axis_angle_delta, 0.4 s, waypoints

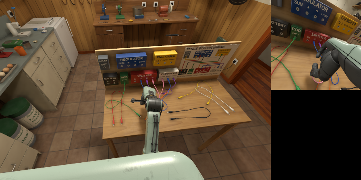R 151 587 128, -18 30 -94, 36 91 22, 11, tips 22 35 129, 23 78 131, 8 52 90, -14 49 80. Base. Head 83 48. Camera 40 78 792, 8 66 -74, 99 -12 0

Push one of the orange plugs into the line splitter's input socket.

position: 0.2 -4.1 -3.3; rotation: -0.23 0.11 0.97 25.0; gripper: 1.1; thumb: 0.0 0.0 0.0; middle: 0.0 0.0 0.0; ring: 0.0 0.0 0.0
base: 0.0 0.0 0.0
